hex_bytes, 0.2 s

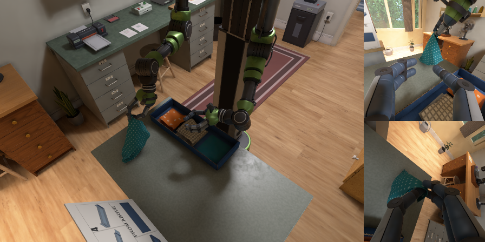R -274 724 643, -66 64 -38, -74 -63 22, 0, tips 0 -6 146, 12 5 147, -12 3 148. L -24 761 624, -97 18 -15, -15 3 99, 32, tips 0 25 146, 12 -23 147, -12 -24 146. Base. Camera 950, -5 77 64, 100 7 0

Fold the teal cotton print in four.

8067F87FD7EB801837FFF800800800800800800800800800800800800800800800BF3800800800800800800800800800800800800
